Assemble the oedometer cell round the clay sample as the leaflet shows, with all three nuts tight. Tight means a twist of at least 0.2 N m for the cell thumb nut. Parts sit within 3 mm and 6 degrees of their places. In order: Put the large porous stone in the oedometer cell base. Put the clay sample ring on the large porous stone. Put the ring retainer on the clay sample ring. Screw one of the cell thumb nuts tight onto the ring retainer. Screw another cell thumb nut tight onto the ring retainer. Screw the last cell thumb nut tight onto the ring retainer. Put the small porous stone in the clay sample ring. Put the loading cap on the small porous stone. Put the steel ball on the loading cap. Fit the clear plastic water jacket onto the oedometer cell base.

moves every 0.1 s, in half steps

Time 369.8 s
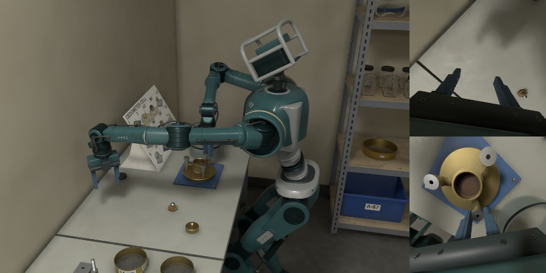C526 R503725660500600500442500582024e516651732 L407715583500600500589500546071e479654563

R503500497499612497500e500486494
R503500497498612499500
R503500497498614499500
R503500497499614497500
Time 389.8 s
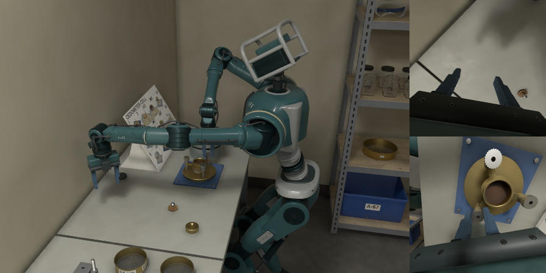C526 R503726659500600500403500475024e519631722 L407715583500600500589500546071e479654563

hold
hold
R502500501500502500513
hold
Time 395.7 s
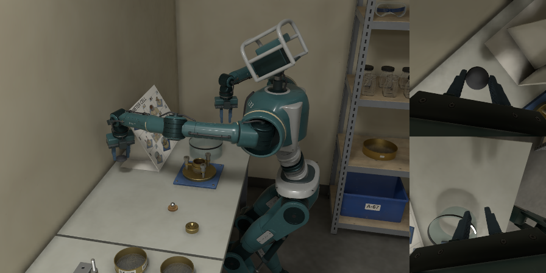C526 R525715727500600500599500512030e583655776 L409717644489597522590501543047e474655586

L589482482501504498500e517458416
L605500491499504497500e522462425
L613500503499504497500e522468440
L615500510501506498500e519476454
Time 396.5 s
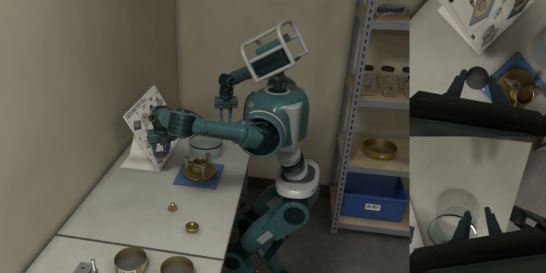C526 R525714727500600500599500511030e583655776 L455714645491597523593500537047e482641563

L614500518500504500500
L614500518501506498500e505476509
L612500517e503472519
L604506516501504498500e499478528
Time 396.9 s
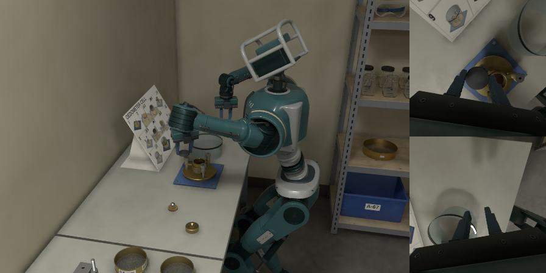C526 R524714727500600500599500512030e583655776 L479714649491597523594500534047e483636565

L592514513500504500500
L559520509
L523522503501502498500
L503516499
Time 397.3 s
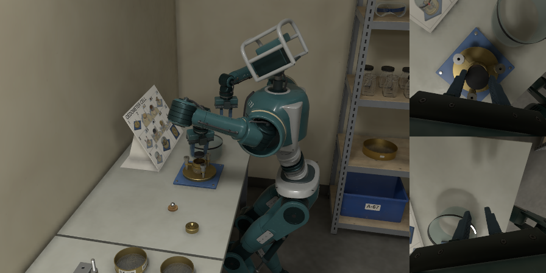C526 R525715727500600500599500512030e582655776 L492718650492597524595500532047e482635570

hold
L499500502
hold
hold
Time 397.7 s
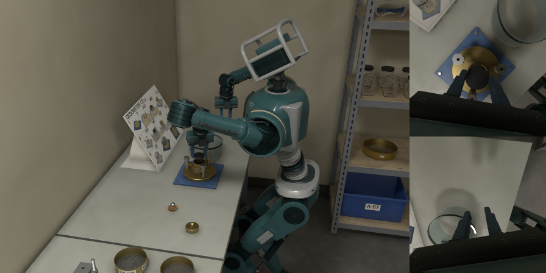C526 R525715727500600500599500512030e583655776 L492719650492597524595500532047e481636570

hold
L502504501
L502510501499500502500
L502512501
L502512501
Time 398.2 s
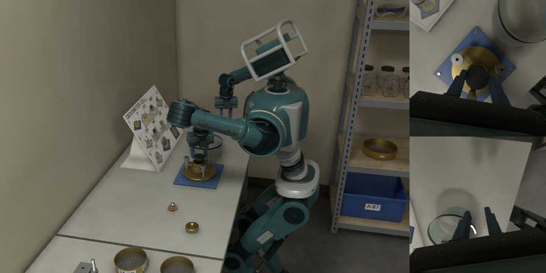C526 R525715727500600500599500512030e583655776 L492721651491597524595501532047e481636572

L500512500
L500512500
L500512500
L500512500
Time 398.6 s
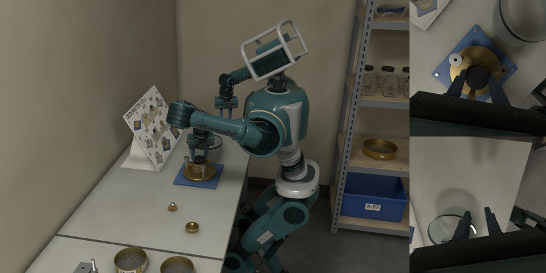C526 R525714727500600500599500512030e583655776 L493723651491597524595500532047e480638572

L500512500
L500512500
hold
hold
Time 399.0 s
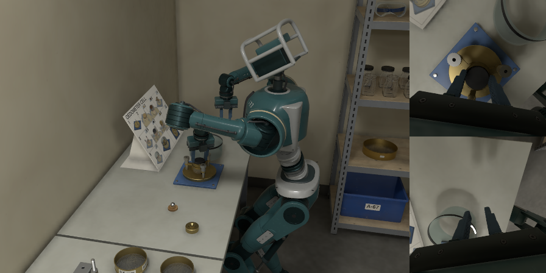C526 R525714727500600500599500512030e583655776 L493726651492597524595500532047e479639573

hold
L500500500500500500514
hold
hold
hold
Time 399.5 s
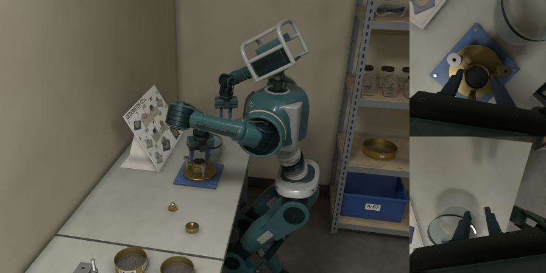C526 R525715727500600500599500512030e583655776 L493726651492597524595500532061e479639573

hold
hold
hold
hold
L498476499
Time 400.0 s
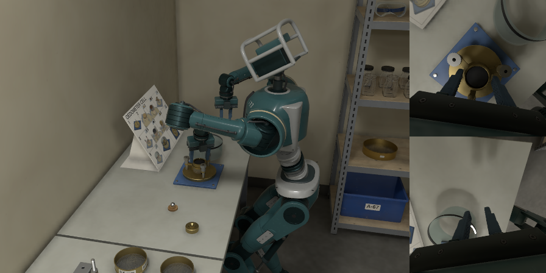C526 R525715727500600500599500512030e583655776 L493725651492597523595500532061e479639573

L497452492500500500510
L492444460498500499500e531472446
L488452424494500498500e542482411
L485470399491500496500e548502392
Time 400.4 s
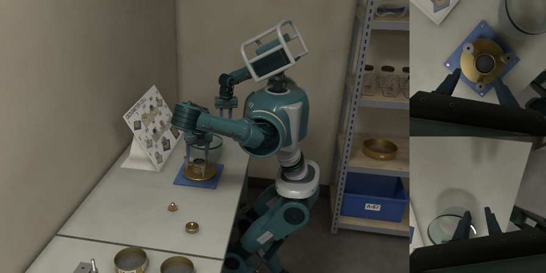C526 R525715727500600500599500512030e583655776 L490714640492597521595501532071e485635561

L487486389491500496500e554520388
L490496386491502496500e561536391
L495500384489502495500e566564391
L500502383489500495500e575574399
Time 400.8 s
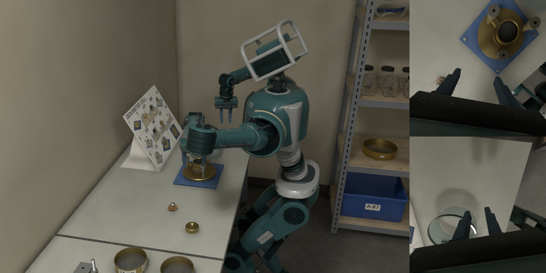C526 R525715727500600500599500512030e583655776 L488713615495599515595500532071e498643536

L500504383488500497500e584580411
L502506384488500497500
L502506382487500495500
L502506382487500495500
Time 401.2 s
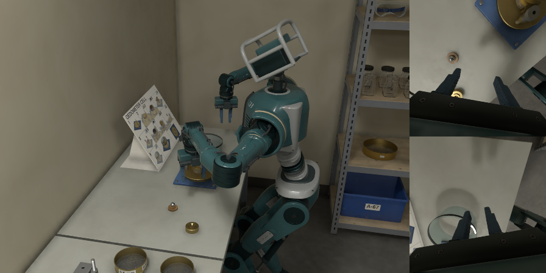C526 R525714727500600500599500512030e583655776 L489714590498600508595500531071e518661519

L501504382488500497500
L501504382488500497500
L502510384491500496500
L501524390493500497500
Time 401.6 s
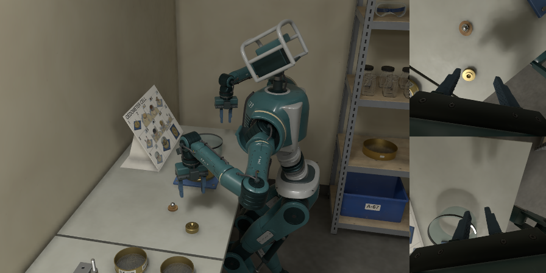C526 R525714727500600500599500512030e583655776 L489716565500600502595500531071e538676513

L502542404e579520496
L501566438
L501578472
L499562491
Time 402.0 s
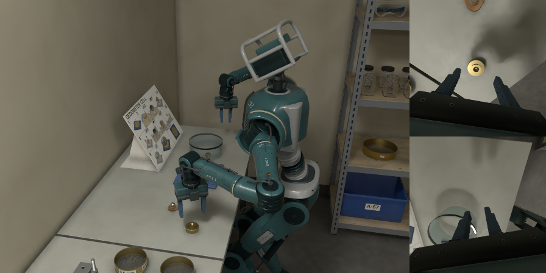C526 R525714727500600500599500511030e583655776 L489729554501600500595499531071e550678513

L502536496
L500514500
hold
L500500500
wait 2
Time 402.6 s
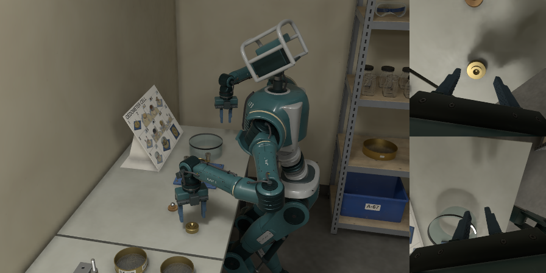C526 R525714727500600500599500512030e583655776 L489732554500600500595500531071e551678512

hold
L497522497
L496544494e500502500
L498548495
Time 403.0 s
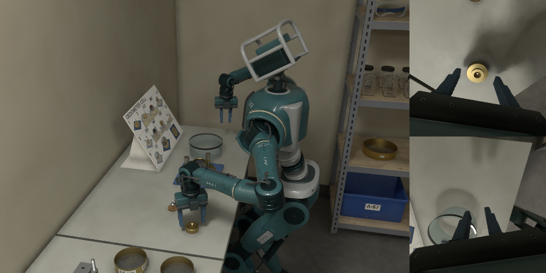C526 R524714727500600500599500512030e583655776 L488738554500600500595500531071e551678513

L498538499
L500522500
L500506500
hold
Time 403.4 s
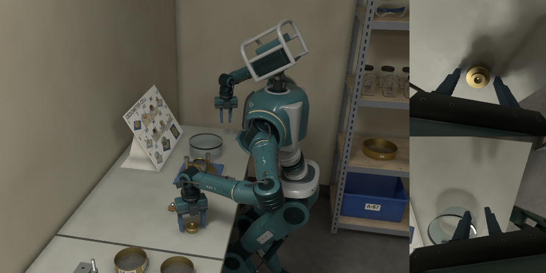C526 R525715727500600500599500512030e583655776 L488742553500600500595500531071e550677512

L500500500500500500460
L500500500500500500460
L500500500500500500460
L500500500500500500460
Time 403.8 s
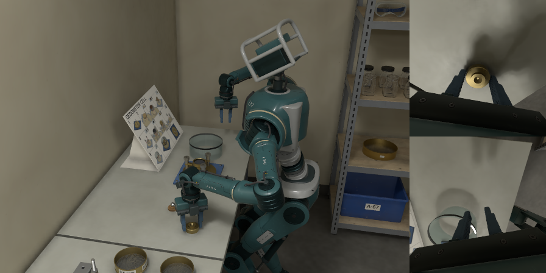C526 R525714727500600500599500512030e583655776 L488742553500600500595500531049e550677512

L500500500500500500460
L500500500500500500490
L500500500500500500490
L500500500500500500490
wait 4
L500478500
L500454500
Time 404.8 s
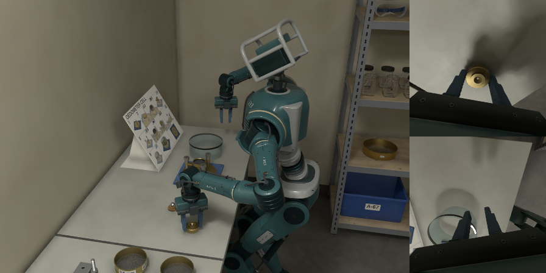C526 R524715727500600500599500512030e583655776 L488741553500600500595500531049e550677512

L499424502e504508502
L498402504e497512501
L500396517
L501406535
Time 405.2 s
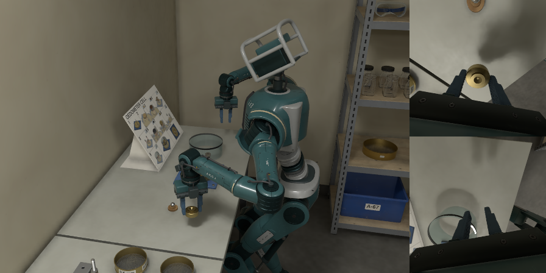C526 R525714727500600500599500512030e583655776 L488722555500600500595500532049e549678513

L503438568
L502472596
L503490609
L504496612
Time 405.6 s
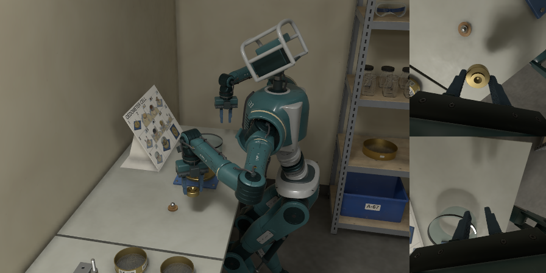C526 R524714727500600500599500512030e582655776 L489714573500600499595500531049e533670514

L505500610
L505500610
L504498612e383436569
L504498614e388434584
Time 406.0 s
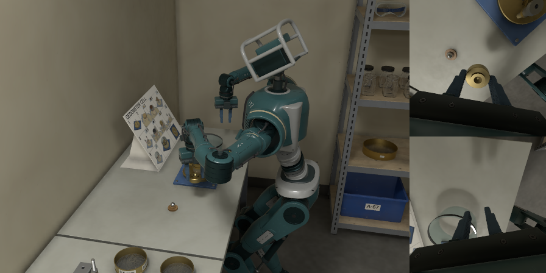C526 R524714727500600500599500512030e582655776 L490714597500600500595500531049e509657524

L504498612e398438597
L504500612
L504498612
L504500614
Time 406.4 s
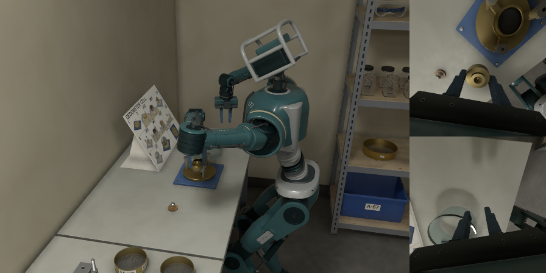C526 R524714727500600500599500512030e582655776 L492714620500600500595500531049e489646547

L502498613
R500500500 L502500611e456480618
L504506601e468486610
L503514583
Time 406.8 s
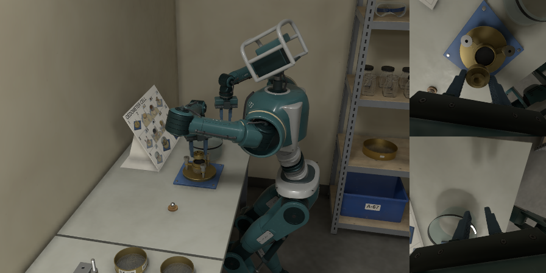C526 R524714727500600500599500512030e582655776 L493714643500600500595500531049e479642572

L500518548
L499516519
L498508504
L500502500
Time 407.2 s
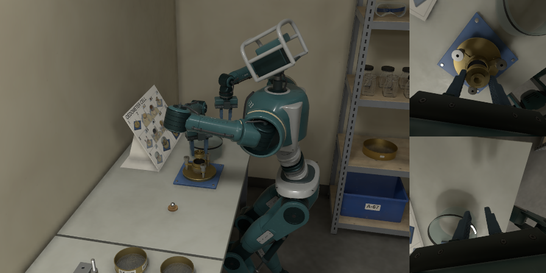C526 R524714727500600500599500512030e582655776 L493717650500600501595499531049e477644579

hold
hold
L500506500499500502500
L498512499
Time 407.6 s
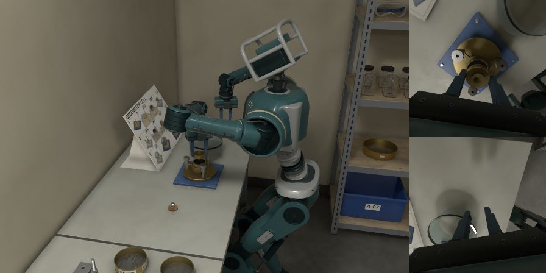C526 R524714727500600500599500512030e582655776 L493719650500600500595500531049e477644579

L500514500
L500514500
L500514500
L500514500
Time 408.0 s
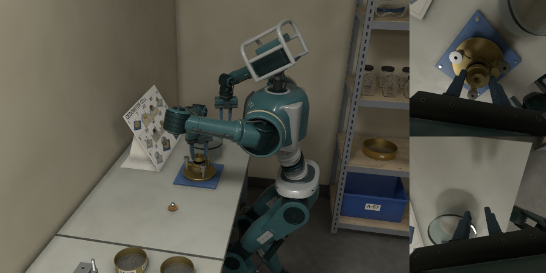C526 R524714727500600500599500512030e582655776 L493722650500600500595500531049e476646579

L500514500
L500514500
L500512500
L500512500
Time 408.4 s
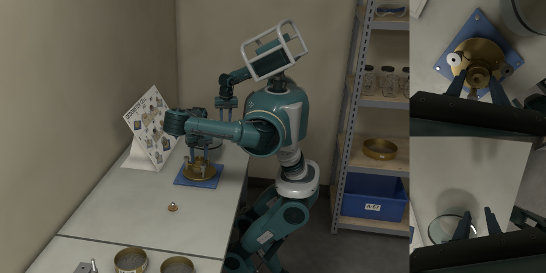C526 R524714727500600500599500512030e582655776 L493725650500600500595500531049e476648580

hold
hold
hold
L500502500500500500512
hold
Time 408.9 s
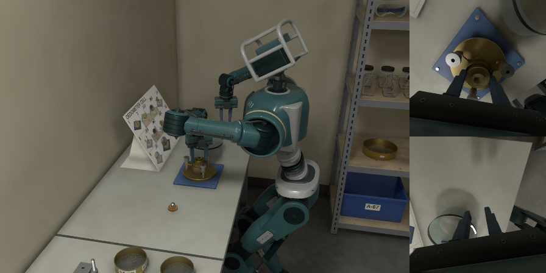C526 R524714727500600500599500512030e582655776 L493726650500600500595500531049e475649580

hold
hold
hold
hold
L501476498500498500500
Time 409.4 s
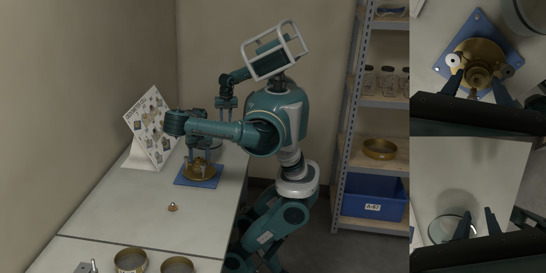C526 R524714727500600500599500512030e582655776 L493726650500600500595500531061e475649580

L499454493500496500480e510472487
L488448467500492500500e517468453
L474456436500486500500
L467472411500482500500
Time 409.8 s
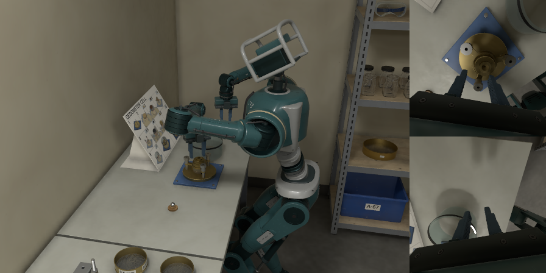C526 R525715727500600500599500512030e583655776 L490716642499600501593500537041e479644570

L463490401500482500500
L461500398498482499500
L461502398498482499500e551520400
L461500398500482500500e560522406
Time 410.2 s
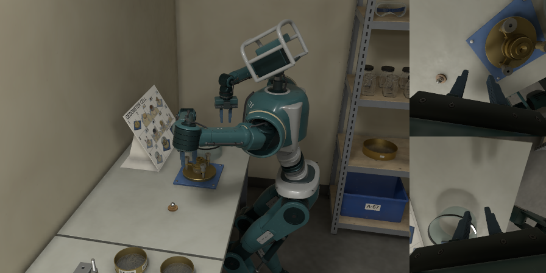C526 R524714727500600500599500512030e583655776 L481715621500600501587500549041e488647547

L461500398500482500500e564522416
L461502400498482499500
L461504400498482499500
L464518403498482499500
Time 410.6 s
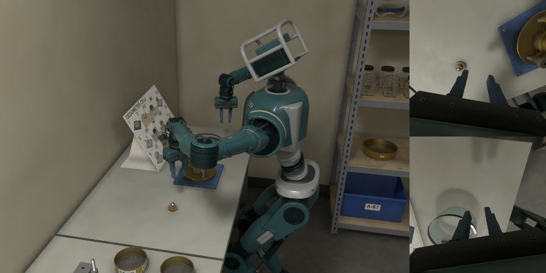C526 R524715727500600500599500512030e583655776 L473715599500600501579499561041e502654530

L467536416497482501500
L481558447497486501500
L491570479500490500500
L498556495500494500500
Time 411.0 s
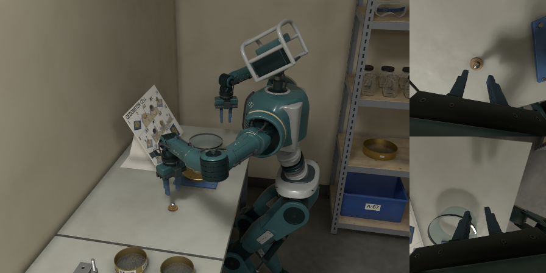C526 R524714727500600500599500511030e583655776 L468727586500600501572499569041e509660524

L500532500
hold
hold
L499500502
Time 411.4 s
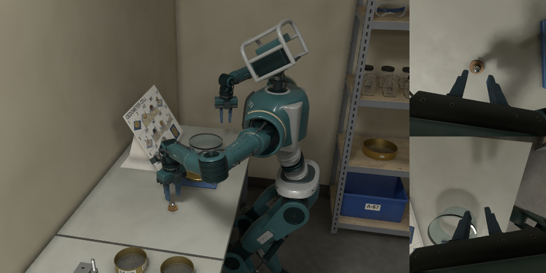C526 R524714727500600500599500512030e582655776 L468731586500600500572500570041e508661525

hold
L498504499
L497522497
L495540496
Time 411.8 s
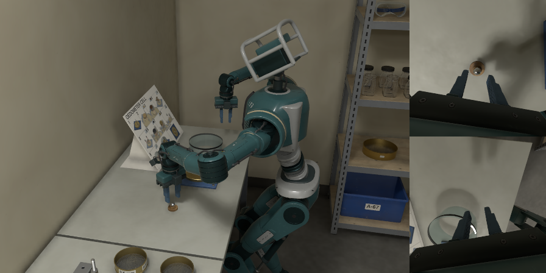C526 R525714727500600500599500512030e582655776 L468734586500600500572500570041e508661525

L496544498e487500510
L499536502
L500520500
hold
